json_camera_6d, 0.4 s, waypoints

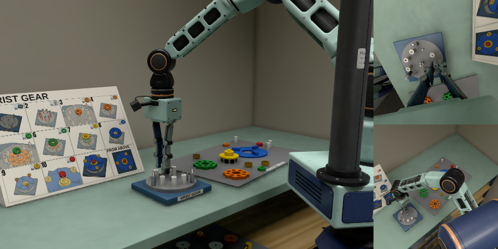R -67 104 1082, 0 98 20, -72 -14 68, 13. Base. Camera 386, 0 -98 -19
{"arm": {"position": [-0.067, 0.104, 1.082], "rotation": [-0.693, 0.141, -0.707, -0.721, -0.136, 0.680], "gripper": 0.013}, "base": [0.000, 0.000, 0.000]}

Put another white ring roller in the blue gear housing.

{"arm": {"position": [-0.066, 0.116, 1.085], "rotation": [-0.693, 0.141, -0.707, -0.721, -0.133, 0.680], "gripper": 0.010}, "base": [0.000, 0.000, 0.000]}
